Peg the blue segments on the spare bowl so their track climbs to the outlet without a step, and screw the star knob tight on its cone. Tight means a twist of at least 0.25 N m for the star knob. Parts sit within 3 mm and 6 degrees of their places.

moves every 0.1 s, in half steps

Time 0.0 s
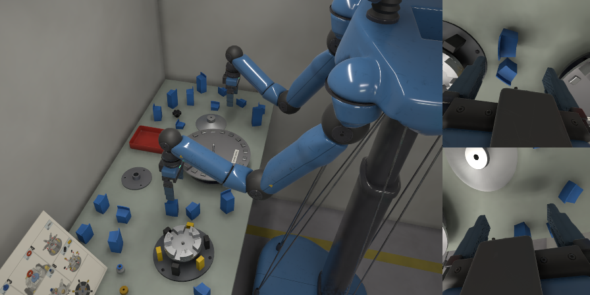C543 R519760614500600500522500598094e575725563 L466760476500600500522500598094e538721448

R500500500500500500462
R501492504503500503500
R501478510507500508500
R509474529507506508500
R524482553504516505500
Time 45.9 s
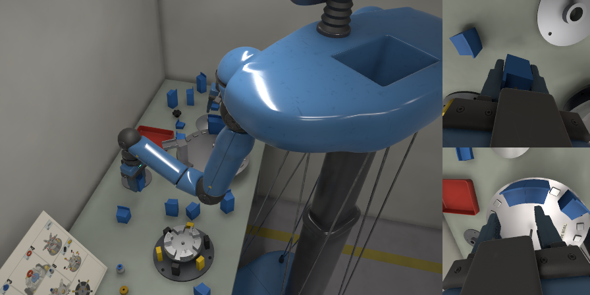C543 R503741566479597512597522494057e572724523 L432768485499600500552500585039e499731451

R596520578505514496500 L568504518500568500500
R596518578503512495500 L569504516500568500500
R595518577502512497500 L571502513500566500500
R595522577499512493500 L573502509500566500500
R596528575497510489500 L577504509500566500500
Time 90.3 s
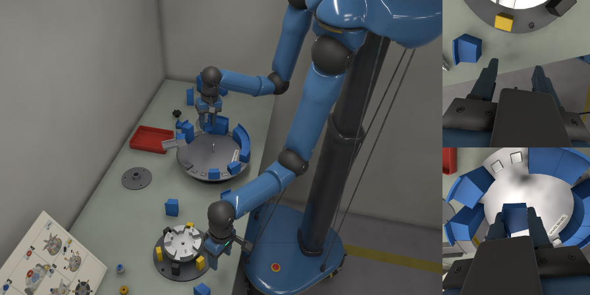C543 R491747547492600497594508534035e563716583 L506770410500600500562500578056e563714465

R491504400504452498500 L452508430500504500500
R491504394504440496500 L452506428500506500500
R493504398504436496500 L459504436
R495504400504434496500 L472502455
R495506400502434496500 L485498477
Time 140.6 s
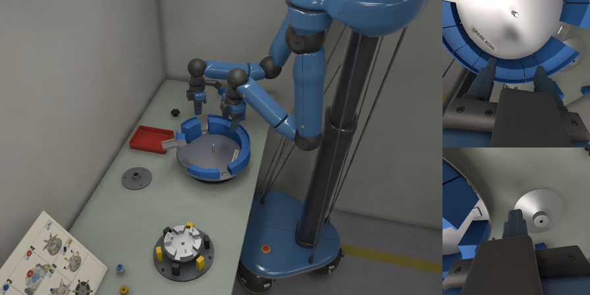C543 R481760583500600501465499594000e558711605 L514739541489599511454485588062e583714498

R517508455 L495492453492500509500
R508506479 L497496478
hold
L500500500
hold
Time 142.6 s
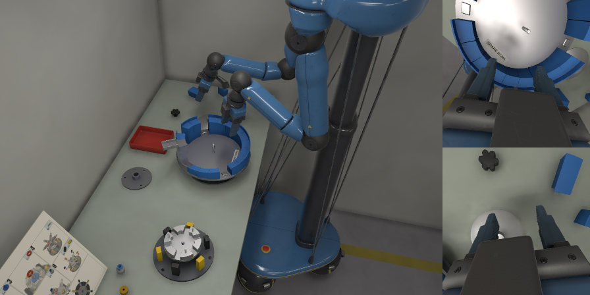C543 R480760624466590526525482595062e580716613 L513738535485599508455486588062e587713497

R492546604504540545500
R493546606504536543500
R495544601502530539500
R497542594500524532500
R498532570499514521500
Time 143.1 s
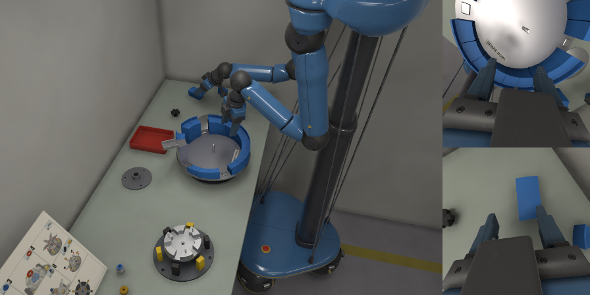C543 R478773652447574542558496581062e588717614 L513738535485599508455486588062e587713497

R498520545500508513500
R499510521
hold
R500500500
R500500500
R500500500500500500504
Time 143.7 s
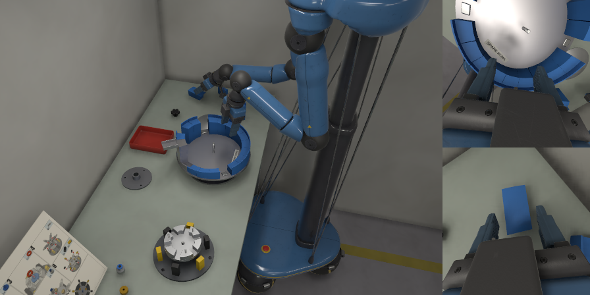C543 R478775658444571543561499579062e587717614 L513738535485599508455486588062e587713497

hold
hold
R492514507
R482534514
R477542518
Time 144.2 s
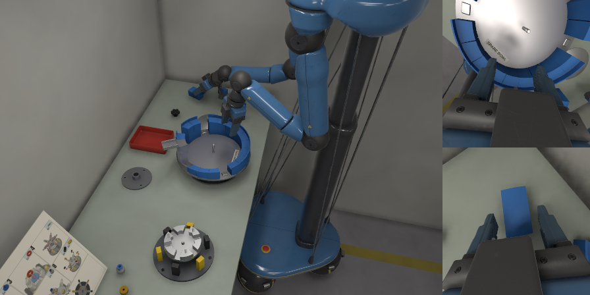C543 R476779660444571543561499579066e584717615 L514738535485599508455486588062e587713497

R477538518
R482530514
R490520508
R495508504
R500502500
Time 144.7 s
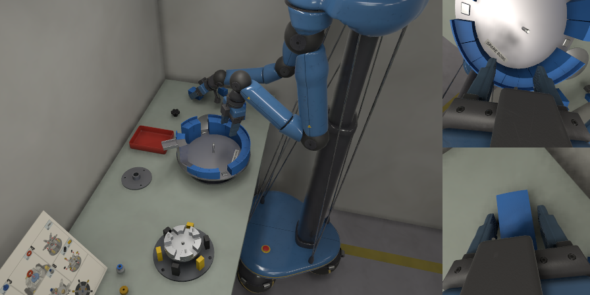C543 R472786663444571543561499579066e576716617 L513738535485599508455486588062e587713497

hold
R500500500500500500460
R500498500500500500460
R500498500500500500460
R500500500
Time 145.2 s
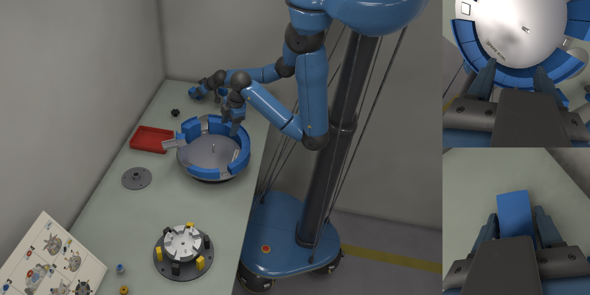C543 R472786663444571543561499579051e577716617 L513738535485599508455486588062e587713497

R500500500500500500460
R500500500500500500490
R500500500500500500490
R500500500500500500490
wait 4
R500486500
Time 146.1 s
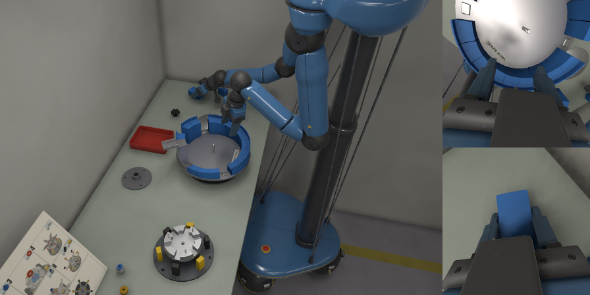C543 R472786663444571543561499579049e576716617 L513738535485599508455486588062e587713497

R501470497501498497500
R503466495511490488500
R504472494519482475500
R505482496529472461500
R503488497535464453500
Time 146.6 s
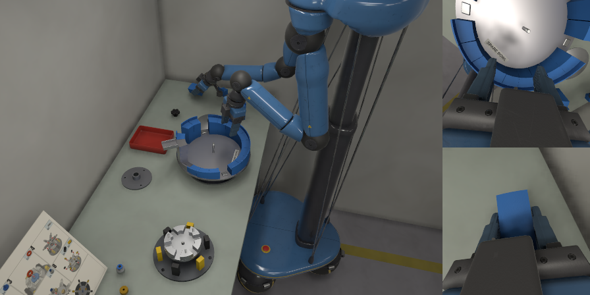C543 R473779662453575547543473586049e577716617 L513738535485599508455486588062e587713497

R505492496536462448500
R505494496533460447500
R506494498531460446500
R506494498530460444500
R507496496527460443500
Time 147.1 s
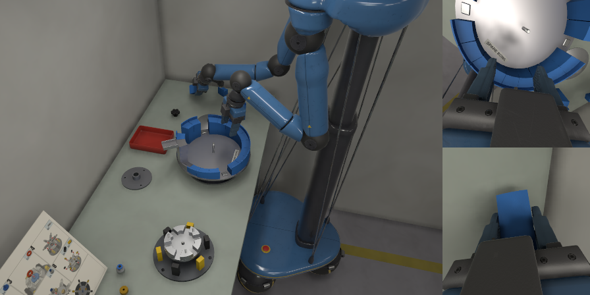C543 R474778661473578557485439578049e568714617 L513738535485599508455486588062e587713497

R509496495523458442500
R507494496521458441500
R506496494518460439500
R506496494515460438500
R506496494514460439500
